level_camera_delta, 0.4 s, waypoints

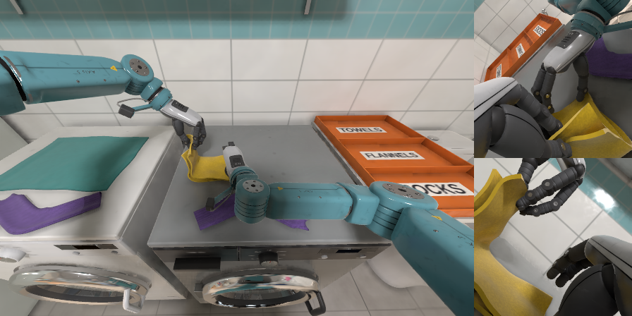R -26 350 386, -12 77 63, -15 -64 75, 57, tips 15 11 124, 21 83 125, 4 83 126. L -133 285 401, 4 100 0, -100 4 -1, 1, tips 15 -34 125, 22 -49 125, 3 -51 127. Base. Head 0 40. Camera 392, 0 64 76, 100 0 0

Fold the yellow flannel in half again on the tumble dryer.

R500501500500500500503t500498500i500500500m500500500 L503499500500500502499t504463481i496523488m502515492 B500500500 E501500
